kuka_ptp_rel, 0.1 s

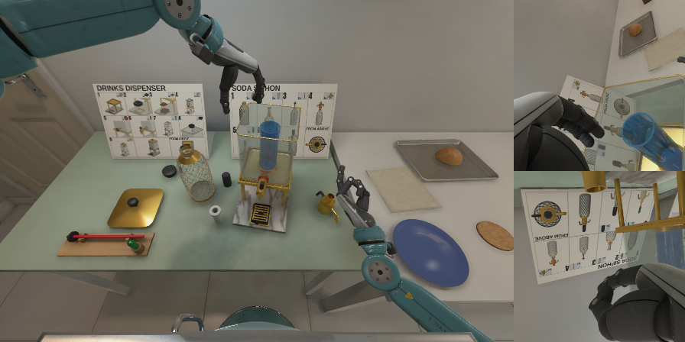R joints -10 40 -28 119 -98 -40 -5, 449 -278 990, 72 -43 55, 64 71 -28, 0, tips 33 78 94, 29 110 121, 5 40 64. L joints 113 25 -96 81 103 -57 2, 562 34 1125, 0 1 -100, -58 81 1, 73, tips 15 -3 125, 21 -91 126, 4 -90 125. Torso joints 320. Base. Head 0 50. Camera 140 0 1371, 64 0 -77, 0 -100 0

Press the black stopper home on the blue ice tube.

R: PTP_REL {A1 0.05, A2 -0.06, A3 -0.11, A4 -0.19, A5 -0.16, A6 -0.05, A7 0.13}
L: PTP_REL {A1 0.53, A2 4.02, A3 -0.82, A4 2.58, A5 -0.16, A6 0.08, A7 0.46}
L: GRIP(72.9)
SET_torso({t1 0.9})
